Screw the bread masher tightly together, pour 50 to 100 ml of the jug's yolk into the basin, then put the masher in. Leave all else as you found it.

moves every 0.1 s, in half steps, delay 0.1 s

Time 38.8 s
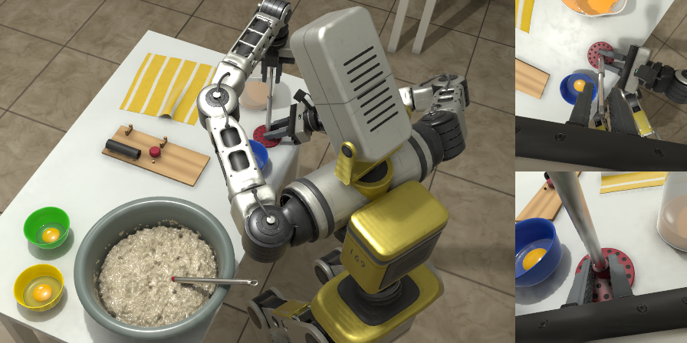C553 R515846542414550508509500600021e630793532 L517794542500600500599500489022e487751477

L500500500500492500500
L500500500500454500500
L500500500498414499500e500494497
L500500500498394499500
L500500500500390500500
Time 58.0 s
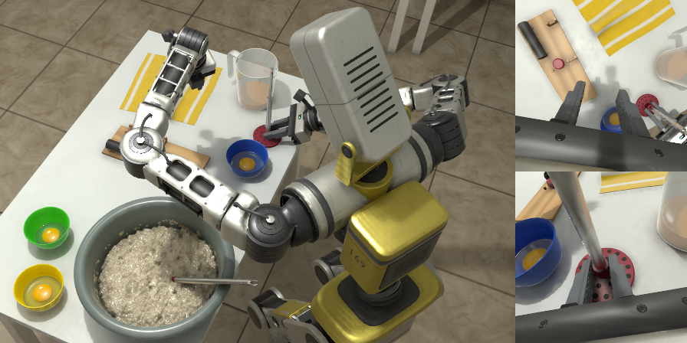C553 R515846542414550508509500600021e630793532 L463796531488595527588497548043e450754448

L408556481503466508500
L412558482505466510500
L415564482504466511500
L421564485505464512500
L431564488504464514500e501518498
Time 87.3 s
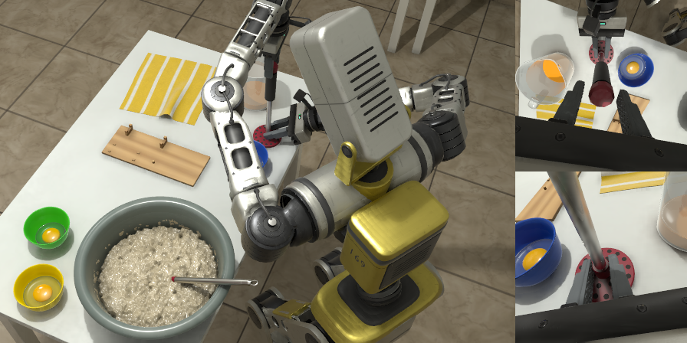C553 R515846542414550508509500600021e630793532 L516784542500600500471500404044e489745477

L500500500500500500460
L500500500500500500460
L500500500500502500469
hold
L500500500500508500500e500492497
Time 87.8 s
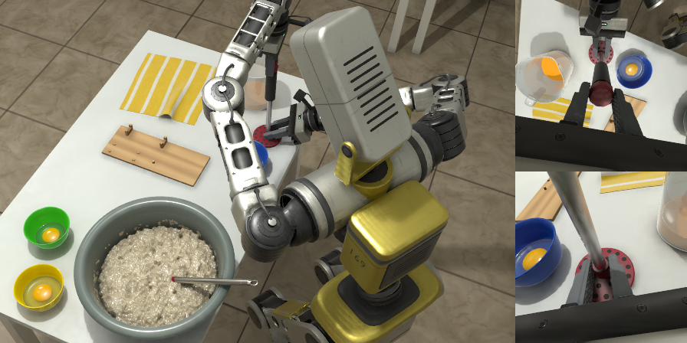C553 R515846542414550508509500600021e630793532 L516784542500600500473500404030e489745477

L500500500500544500500
L500500500500586500500
L500500500500604500500
L500500500500608500500
L500500500500610500500e498498496
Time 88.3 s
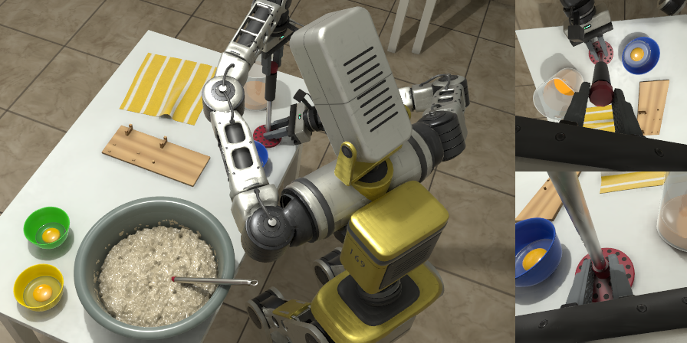C553 R515846542414550508509500600021e630793532 L516784542500600500427500431030e489745477

L500500500501608498500
L500500500501608498500
L500500500500608500500
L500500500500608500500
L500500500501608498500e497500500
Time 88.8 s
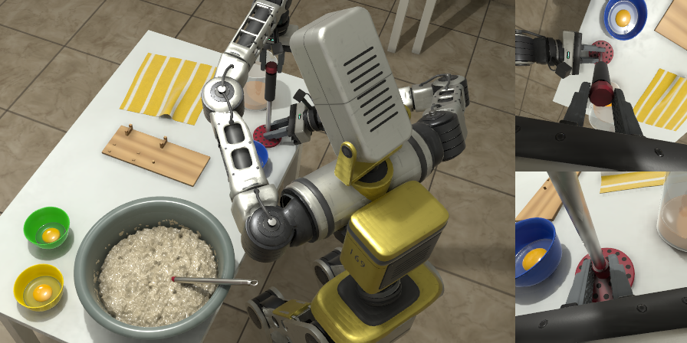C553 R515846542414550508509500600021e630793532 L516784542500600500404500527030e489745477

L500500500501610498500
L500500500500610500500
L500500500500608500500e502500501
L500500500500608500500
L500500500500608500500
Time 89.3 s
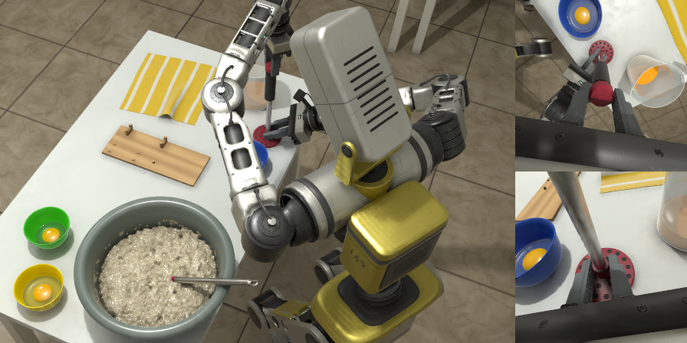C553 R515846542414550508509500600021e630793532 L517785542500600500473500596030e489746477

L500500500500608500500e502498501
L500500500500608500500
L500500500500610500500
L500500500500610500500
L500500500500608500500e500498500
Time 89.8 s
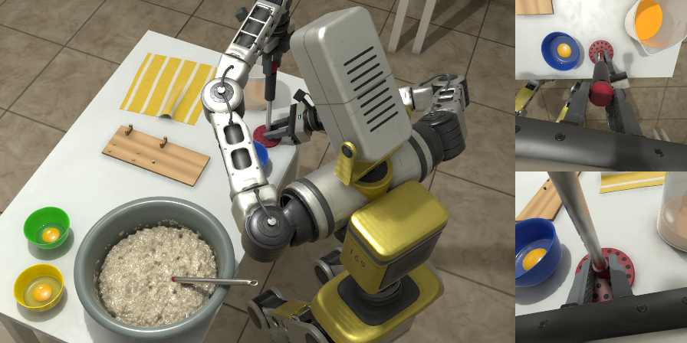C553 R515846542414550508509500600021e629793532 L517785542500600500569500573030e489746477

L500500500500608500500
L500500500500602500500
L500500500500564500500
hold
hold
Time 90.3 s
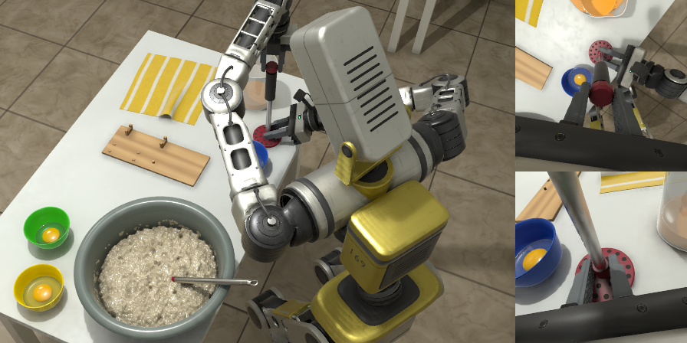C553 R515846542414550508509500600021e630793532 L517785542500600500600500493030e489747477

hold
L500500500500500500515
L500500500500500500514
hold
hold
